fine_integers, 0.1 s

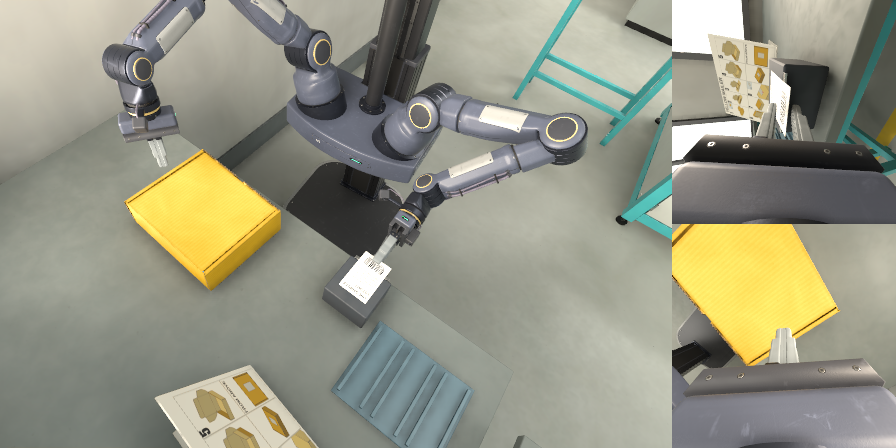R 599 -256 182, 15 19 -97, 78 -62 0, 0. L 487 282 79, 95 -11 -29, -29 4 -96, 21. Base. Camera 960 334 927, -50 -19 -84, -51 86 11
59888,-25564,18184,-27164,-13080,-3302,0,48667,28164,7907,-13516,15214,-11206,2124,0,0,0

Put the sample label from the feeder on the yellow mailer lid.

59884,-25561,18178,-27157,-13077,-3302,0,48653,28167,8227,-13521,15207,-11223,24,2,-7,4
